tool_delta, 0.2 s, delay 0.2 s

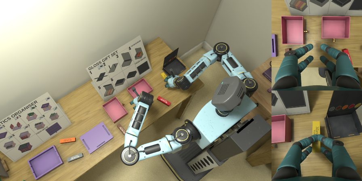R 203 1432 716, -29 82 50, 87 0 50, 0, tips 19 -3 130, 19 7 131, -19 15 130, -19 -18 130. L -10 1353 525, -20 94 28, 81 0 59, 18, tips 19 17 131, 19 -17 131, -19 -17 131, -19 17 131. Base. Camera 1515, -1 91 41, 100 2 0

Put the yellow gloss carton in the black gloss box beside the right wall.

R532605505506500492500t500522486i500467476m500467481r500533482 L500501500500500500501t500501500i500500500m500500500r500500500 B500500500
